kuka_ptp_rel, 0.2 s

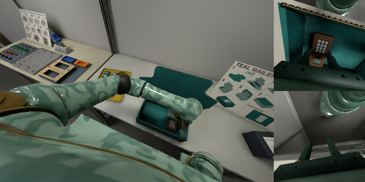R joints -29 11 -20 137 33 -125 65, 184 -213 852, 9 -14 -99, 2 99 -14, 50. L joints 63 -4 -95 85 86 -103 125, 352 -96 895, 11 0 -99, -2 100 0, 49. Torso joints 418. Base. Head 24 55. Camera 107 29 1444, 52 23 -82, 40 -91 0

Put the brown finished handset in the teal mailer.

L: PTP_REL {A1 -1.14, A2 -0.24, A3 -0.37, A4 -1.51, A5 -1.65, A6 1.40, A7 -1.33}
L: GRIP(39.2)
